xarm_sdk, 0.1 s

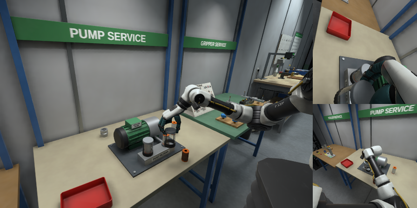R 445 -361 199, -1 -1 -100, 91 42 -1, 49, tips 15 11 124, 24 75 125, 6 75 125, -10 40 59, -21 40 53. Base. Camera 313 298 593, 28 -89 -35, -95 -31 4
arm.set_servo_cartesian([445.0, -361.2, 199.0, -179.3, 0.3, 114.7])
arm.set_gripper_position(434)
arm.move_thumb(14.9, 11.0, 124.5)
arm.move_index(23.9, 75.1, 125.1)
arm.move_middle(6.4, 75.0, 125.0)
arm.move_ring(-9.5, 40.1, 58.8)
arm.move_little(-21.1, 39.7, 53.0)
base.move(0.0, 0.0, 0.0)

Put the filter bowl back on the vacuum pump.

arm.set_servo_cartesian([462.8, -402.9, 214.6, -179.9, -0.2, 131.7])
arm.set_gripper_position(306)
arm.move_thumb(17.0, 44.7, 117.4)
arm.move_index(21.8, 58.4, 121.4)
arm.move_middle(6.1, 58.2, 120.0)
arm.move_ring(-9.6, 41.1, 56.6)
arm.move_little(-21.0, 40.7, 51.7)
base.move(0.1, 0.0, 0.0)
